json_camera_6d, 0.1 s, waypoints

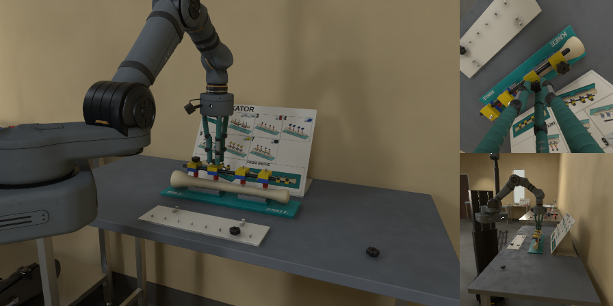R -42 17 1080, -2 97 26, -96 -9 28, 25. Base. Camera 1273, 2 -97 -26
{"arm": {"position": [-0.042, 0.017, 1.080], "rotation": [-0.293, 0.242, -0.925, -0.956, -0.093, 0.279], "gripper": 0.025}, "base": [0.000, 0.000, 0.000]}

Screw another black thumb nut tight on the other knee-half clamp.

{"arm": {"position": [-0.041, 0.017, 1.079], "rotation": [-0.726, 0.164, -0.668, -0.687, -0.199, 0.699], "gripper": 0.019}, "base": [0.000, 0.000, 0.000]}
